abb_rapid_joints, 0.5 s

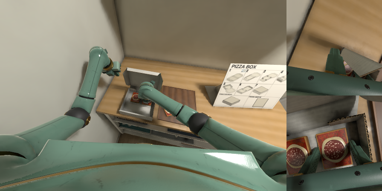R joints 37 1 -60 72 45 -100 97, 466 -8 900, 30 -6 -95, -19 -98 0, 68. L joints 34 10 -12 90 58 -117 56, 562 204 1051, 39 -13 -91, 1 -99 15, 0. Torso joints 487. Base. Camera 97 4 1512, 55 3 -84, 5 -100 0
T_ROB_R: MoveAbsJ [37.4,1.2,-60.3,71.8,45.2,-100.0,97.5], vmax, fine, tool0;
T_ROB_R: g_MoveTo 67.5;
T_ROB_L: MoveAbsJ [34.5,9.6,-12.3,89.9,58.3,-117.4,56.4], vmax, fine, tool0;
T_ROB_L: g_MoveTo 0.0;
Set_torso [487.4];
Set_base [0.0,0.0,0.0];

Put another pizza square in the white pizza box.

T_ROB_R: MoveAbsJ [37.2,1.3,-60.4,72.0,45.1,-100.0,97.5], vmax, fine, tool0;
T_ROB_R: g_MoveTo 82.5;
T_ROB_L: g_MoveTo 0.4;
